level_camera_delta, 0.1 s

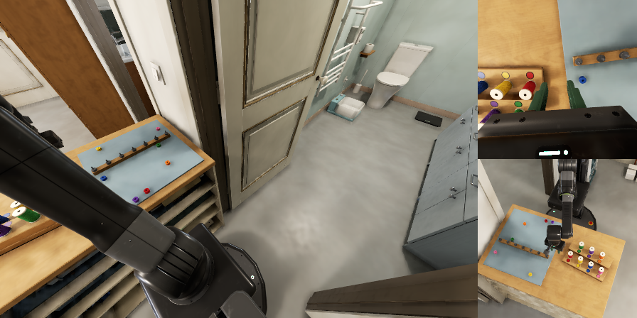R -639 452 374, -1 100 0, 74 1 67, 34. Base. Head -45 48. Camera 576, 0 74 67, 100 0 0

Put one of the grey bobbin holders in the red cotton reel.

R518515534501500500500 B500500500
